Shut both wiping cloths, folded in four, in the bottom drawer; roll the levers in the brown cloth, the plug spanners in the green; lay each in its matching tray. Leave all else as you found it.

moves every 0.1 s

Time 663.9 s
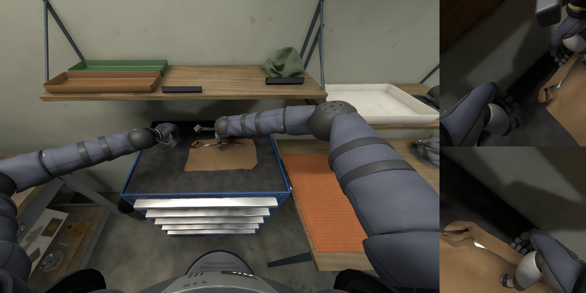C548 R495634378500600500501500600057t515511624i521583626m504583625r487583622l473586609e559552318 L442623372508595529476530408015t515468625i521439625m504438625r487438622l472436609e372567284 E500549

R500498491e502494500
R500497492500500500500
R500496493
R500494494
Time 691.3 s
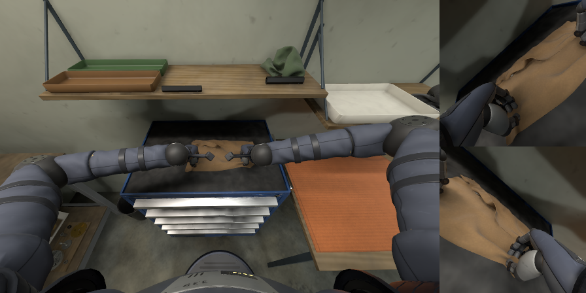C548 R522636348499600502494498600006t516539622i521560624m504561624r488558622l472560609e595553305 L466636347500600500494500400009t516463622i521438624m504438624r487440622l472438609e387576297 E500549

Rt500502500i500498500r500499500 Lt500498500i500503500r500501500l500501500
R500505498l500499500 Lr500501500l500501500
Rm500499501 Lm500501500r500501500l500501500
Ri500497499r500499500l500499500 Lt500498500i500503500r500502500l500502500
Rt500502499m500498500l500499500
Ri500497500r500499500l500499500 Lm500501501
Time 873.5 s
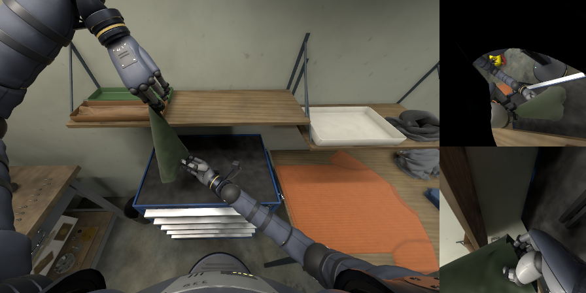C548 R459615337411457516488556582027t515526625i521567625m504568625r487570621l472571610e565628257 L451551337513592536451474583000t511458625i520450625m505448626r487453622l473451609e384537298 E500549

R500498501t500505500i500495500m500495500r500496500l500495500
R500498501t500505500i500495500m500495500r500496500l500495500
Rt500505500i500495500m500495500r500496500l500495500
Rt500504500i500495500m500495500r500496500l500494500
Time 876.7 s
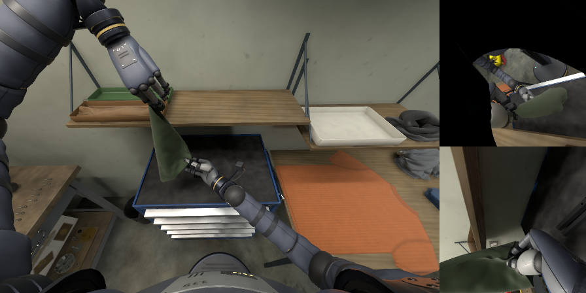C548 R463613335409464519497552585000t514541625i521552626m504550625r487547621l472549609e566629252 L451551337513592536451474583000t511458625i520450625m505448626r487453622l473451609e384537298 E500549

R509496494504504494500
R509495494504504495500
R509495495504503495500
R509496495504503494500
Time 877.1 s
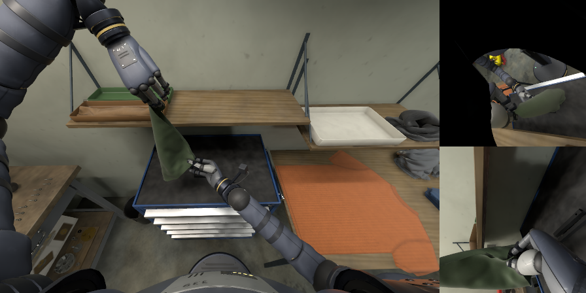C548 R468611332407472522507546588000t514541625i520552626m503549625r487547621l472549609e567630247 L451551337513592536451474583000t511458625i520450625m505448626r487453622l473451609e384537298 E500549

R509496495504504494500
R509496496504504494500
R509495495504503494500
R509495495504503494500
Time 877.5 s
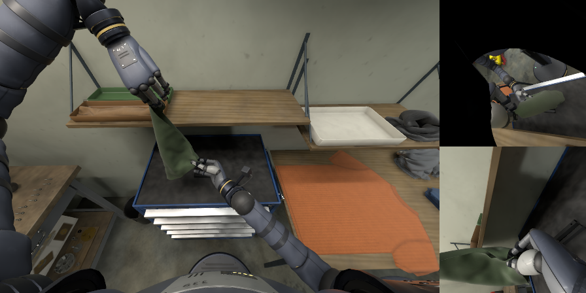C548 R471610330406479525515540590000t513541625i520552626m503549625r487547621l472549609e568630243 L451551337513592536451474583000t511458625i520450625m505448626r487453622l473451609e384537298 E500549

R509496495504503495500e505500494
R508496495503503495500
R507496496503503495500
R505497497503502496500
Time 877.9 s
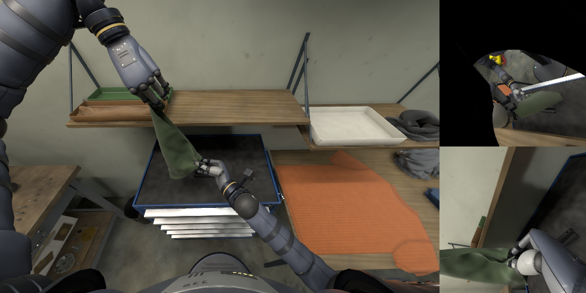C548 R475608329405485529522534591000t513541625i520552626m503549625r487547621l472549609e570630240 L451551337513592536451474583000t511458625i520450625m505448626r487453622l473451609e384537298 E500549

R504498497502502497500
hold
hold
hold
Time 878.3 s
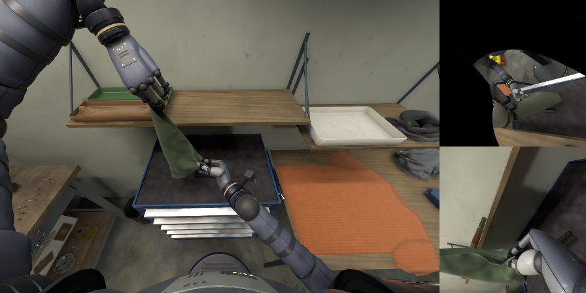C548 R476608328406487530524533591000t513541625i520552626m503549625r487547621l472549609e570630239 L451551337513592536451474583000t511458625i520450625m505448626r487453622l473451609e384537298 E500549

hold
hold
hold
hold
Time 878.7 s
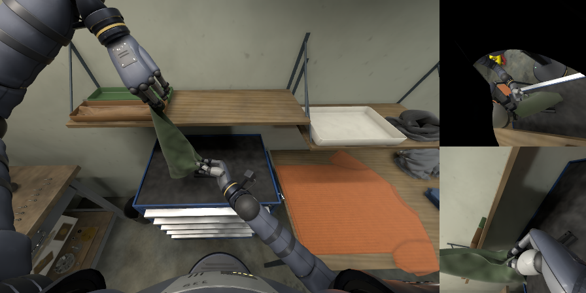C548 R475608328406486530524533591000t513541625i520552626m503549625r487547621l472549609e570630239 L451551337513592536451474583000t511458625i520450625m505448626r487453622l473451609e384537298 E500549

hold
hold
hold
hold
hold
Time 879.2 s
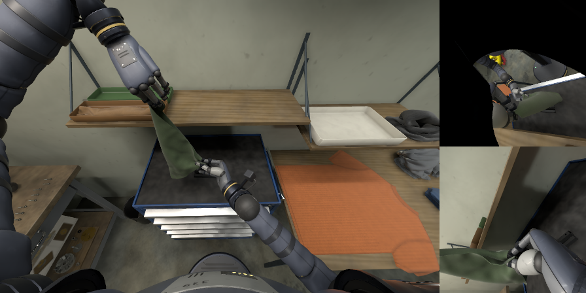C548 R475608328406486530524533591000t513541625i520552626m503549625r487547621l472549609e570630239 L451551337513592536451474583000t511458625i520450625m505448626r487453622l473451609e384537298 E500549

hold
hold
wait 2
R502499500501500498500 L500501499500498499500
R504498501502500496500 L500502499500496498500
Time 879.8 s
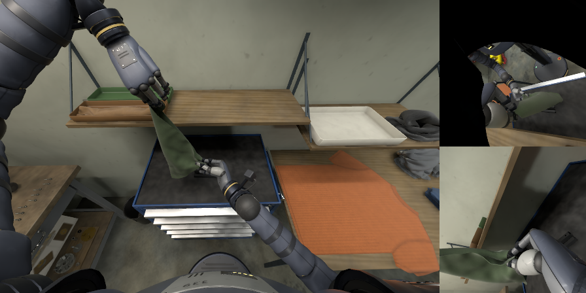C548 R476608328405487530525532591000t513541625i520552626m503549625r487547621l472549609e570630239 L451551337513592536450475583000t511458625i520450625m505448626r487453622l473451609e384537298 E500549

R506498501503501494500 L499503499499494497500
R508498501504501493500 L499503500499492497500
R509497502504501492500 L500504499499490497500
R509495503504501491500 L500504499499490496500
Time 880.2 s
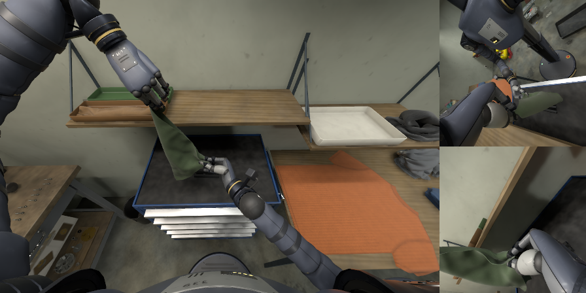C548 R479607329405497531529523593000t513542625i520552626m503549625r487547621l472549609e574629241 L451553336512592537438478576000t511458625i520450625m505448626r487453622l473451609e381539296 E500549

R510496503504502491500 L500504499498490496500
R510496502505502491500 L500504498498489496500
R509496502505501491500 L499505498499489496500
R509495502505501491500 L498505499499489496500
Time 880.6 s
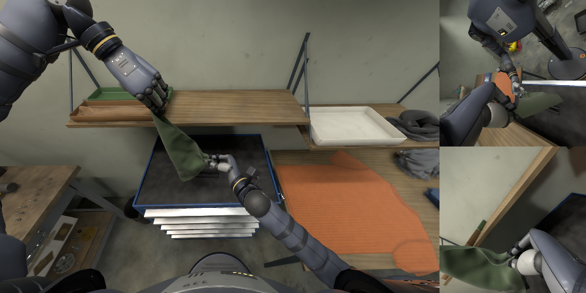C548 R483605330406508533533513593000t513542625i520552626m503549626r487547621l472549609e578627244 L450555336512592537426484565000t511458625i520450625m505448626r487453622l473451609e378541292 E500549

R509495502505502491500e511494510 L499505499499490496500
R508495503504502491500e511494510 L500505499499490496500
R508495503504501491500 L499505499499489496500
R507495502505501491500 L499504499499489496500
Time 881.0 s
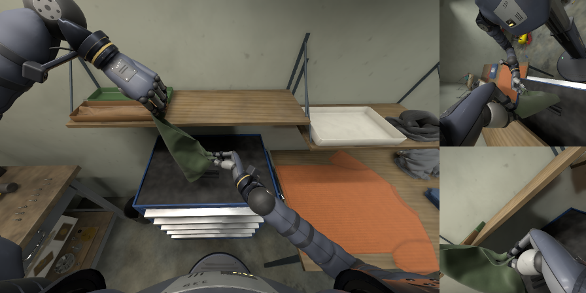C548 R487604331408518536537502593000t513542625i520552626m503549626r487547621l472549609e583625248 L450557335511592537416490552000t511458625i520450625m505448626r487453622l473451609e374544288 E500549

R507495502505501491500 L499504499498490496500
R507495502504502490500 L500505498498490496500
R508495502504502490500 L499505499499489496500
R508495502505501491500 L499504499499489496500e491499487
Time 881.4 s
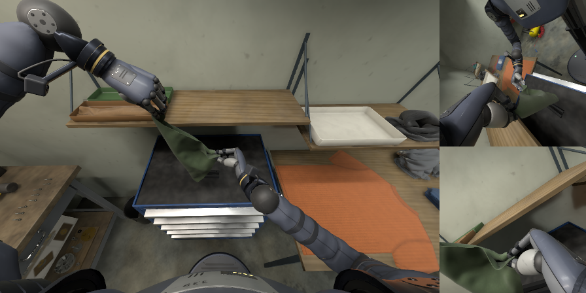C548 R491602333413529539538490592000t513542625i520552626m503550626r487547621l472549609e586623251 L449559335511592537408496539000t511458625i520450625m505448626r487453622l473451609e370546284 E500549

R507495501505501491500 L500505499499490496500e492499488
R507494501505502491500 L500505499499490496500e493504490
R506494502504502491500 L500505499499490496500e494503490
R506494502504501491500 L499504500499489496500e494502490
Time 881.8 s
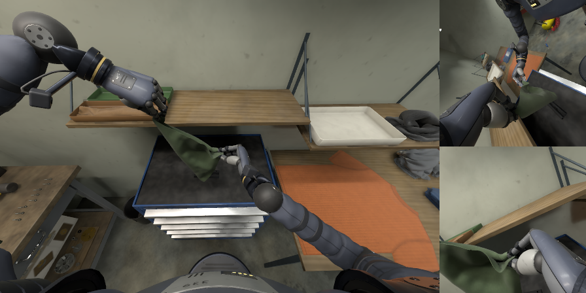C548 R494600333418537544538479590000t513542625i520552626m503549626r487547621l472549609e588620254 L449561335511592537403502524000t511458625i520450625m505448626r487453622l473451609e367545280 E500549

R506494502504501490500 L499504500498489496500
R506493503505502490500 L500505500499489496500
R506494502505502491500 L500506499499490496500
R506494501505501491500 L499504498499490496500
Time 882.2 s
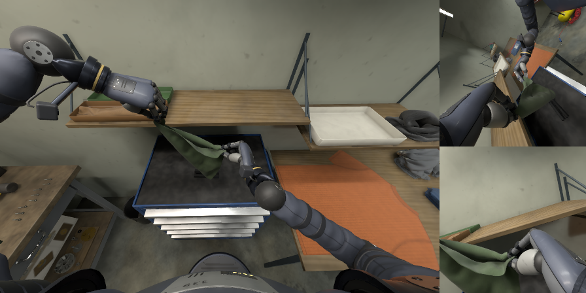C548 R497598335425545548536467587000t513542625i520552626m503549626r487547621l472549609e590619258 L449563335510593536401508508000t511458625i520450625m505448626r487453622l473451609e365547275 E500549

R506494501504501491500 L499504498499489496500
R505493501504502491500e504494511 L499505499499489496500
R505493501504502491500 L500505499498490496500
R505492501505501491500 L499505500498490496500
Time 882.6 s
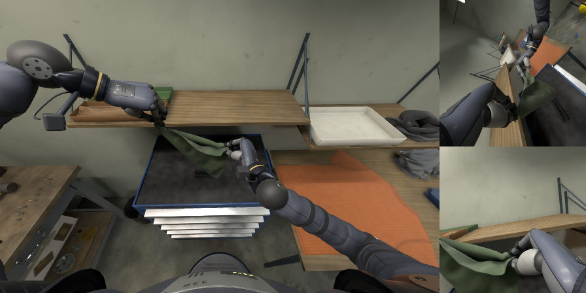C548 R499595335433552553533457584000t513542625i520552626m503549626r487547621l472549609e591616262 L449565334510593536401514492000t511458625i520450625m505448626r487453622l473451609e362548271 E500549

R505493501504501491500 L499504500499490497500
R505494501504501492500 L500503499499491497500
R504495501503501494500 L500503498500493497500
R503496501502501496500 L500502499500495498500
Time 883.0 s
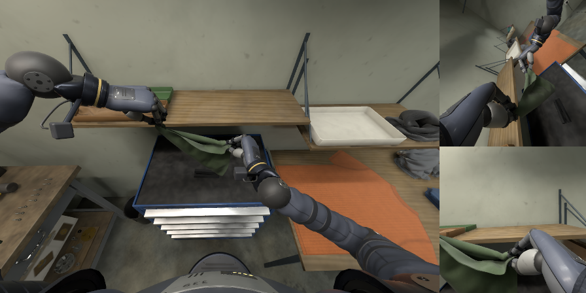C548 R501593336439556556529450581000t513543625i521552626m503549626r487547621l472549609e592615264 L449567334510593536403518481000t511458625i520450625m505448626r487453622l473451609e361549268 E500549

L500501500
R500500500500500499500
R500500500
hold
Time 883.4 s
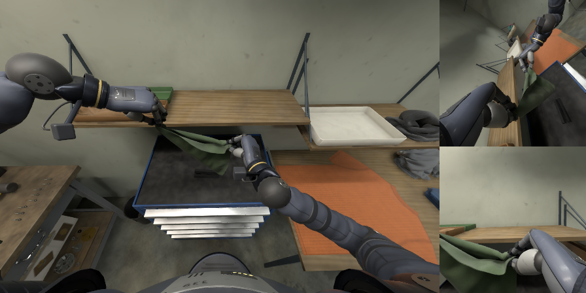C548 R501593336440557557529449581000t513543625i521552626m503549626r487547621l472549609e592614265 L449567334510593536404518479000t511458625i520450625m505448626r487453622l473451609e361549267 E500549

hold
hold
hold
hold
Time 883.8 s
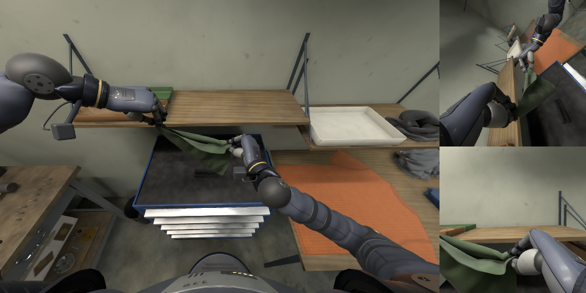C548 R501593336440557557529449581000t513543625i521552626m503549626r487547621l472549609e592614265 L449567334510593536404518479000t511458625i520450625m505448626r487453622l473451609e361549267 E500549

hold
hold
hold
hold
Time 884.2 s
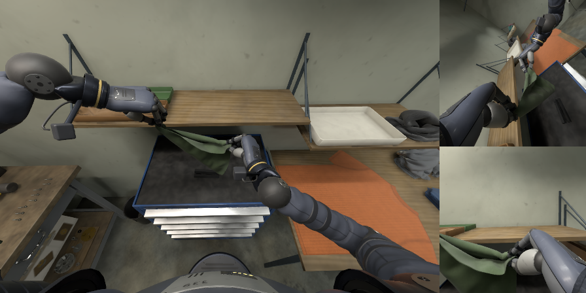C548 R501593336440557557529449581000t513543625i521552626m503550626r487547621l472549609e592614265 L449567334510593536404518479000t511458625i520450625m505448626r487453622l473451609e361549267 E500549

hold
hold
Ri500490496
Ri500504501
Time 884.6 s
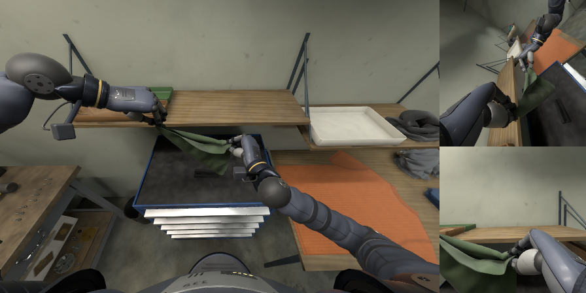C548 R501593336440557557529449581000t514543624i522553626m503550626r487547621l472549609e592614265 L449567334510593536404518479000t511458625i520450625m505448626r487453622l473451609e361549267 E500549

Ri499504501
Ri498504501
Ri499504500
Ri500504500
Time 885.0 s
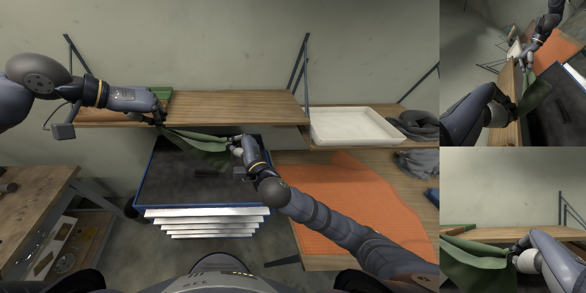C548 R501593336440557557529449581000t516551622i521564629m503551627r487547621l472549609e592614265 L449567334510593536404518479000t511458625i520450625m505448626r487453622l473451609e361549267 E500549

Ri500504501
Ri500505501
Ri500505500
Ri500504500
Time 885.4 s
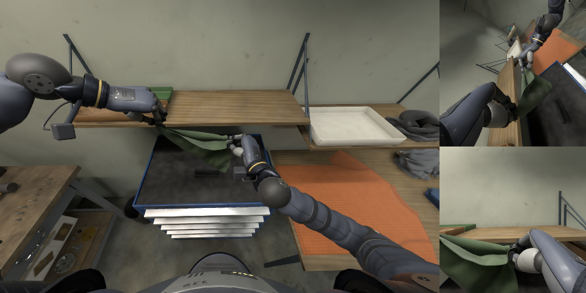C548 R501593336440557557529449581000t518557620i521570629m503549625r487547621l472549609e592614265 L449567334510593536404518479000t511458625i520450625m505448626r487453622l473451609e361549267 E500549

Ri500505500
hold
Ri500505500
Ri500505500
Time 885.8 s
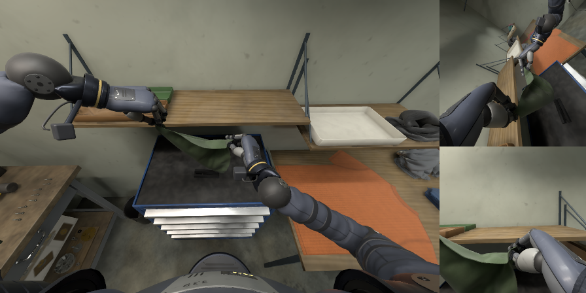C548 R501593336440557557529449581000t519559619i521574629m504547625r487547621l472549609e592614265 L449567334510593536404518479000t511458625i520450625m505448626r487453622l473451609e361549267 E500549

hold
Ri500505500
Ri500505500
hold
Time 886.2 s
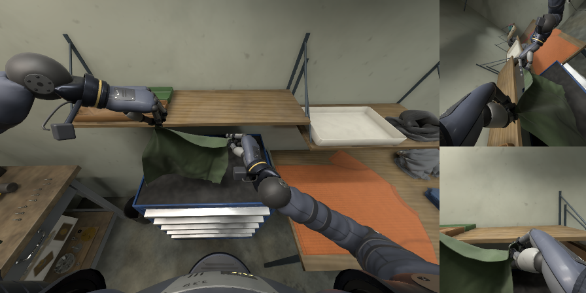C548 R501593336440557557529449581000t519564616i521580629m504545623r487547621l472549609e592614265 L449567334510593536404518479000t511458625i520450625m505448626r487453622l473451609e361549267 E500549

Ri500504500
Ri500504500
Ri500504500
Ri500504500
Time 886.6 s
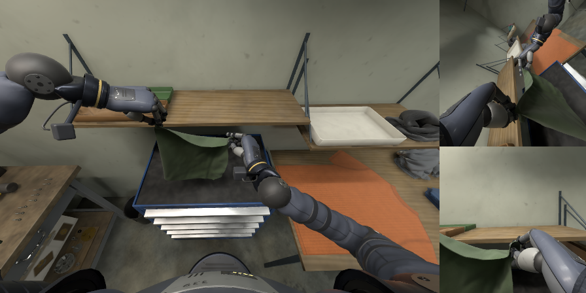C548 R501593336440557557529449581000t519565615i521585629m504544623r487547621l472549609e592614265 L449567334510593536404518479000t511458625i520450625m505448626r487453622l473451609e361549267 E500549

Ri500504500
Ri501504500
Ri501504499
Ri500504499
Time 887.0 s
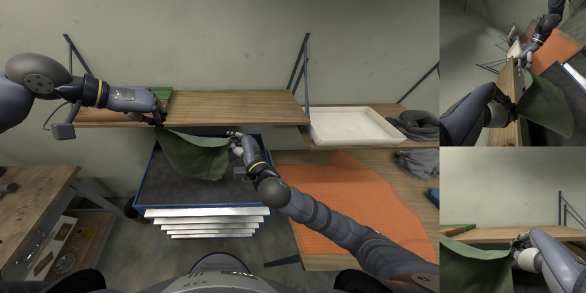C548 R501593336440557557529449581000t519565615i522589628m504544623r487547621l472549609e592614265 L449567334510593536404518479000t511458625i520450625m505448626r487453622l473451609e361549267 E500549

Ri500501500
Ri500496500
Ri500497500
Ri500500499
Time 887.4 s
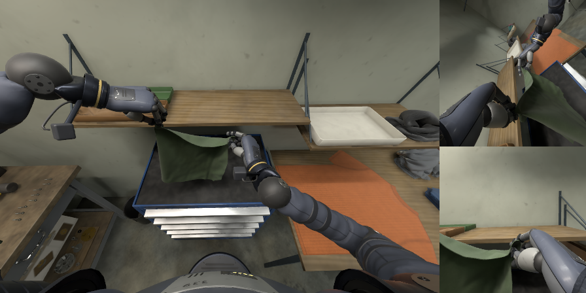C548 R501593336440557557529449581000t519565615i522587628m504544623r487547621l472549609e592614265 L449567334510593536404518479000t511458625i520450625m505448626r487453622l473451609e361549267 E500549

Ri500497500
Ri500495500
Ri500494500
hold
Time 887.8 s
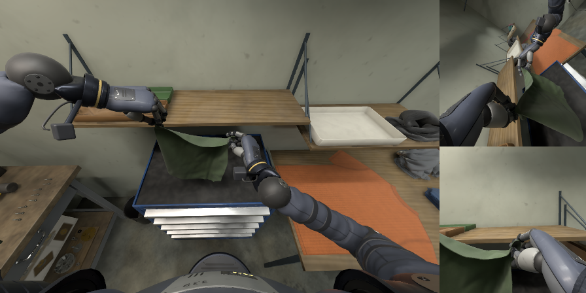C548 R501593336440557557529449581000t519565615i522582628m504544623r487547621l472549609e592614265 L449567334510593536404518479000t511458625i520450625m505448626r487453622l473451609e361549267 E500549

Ri499497500
Ri499497500
hold
hold
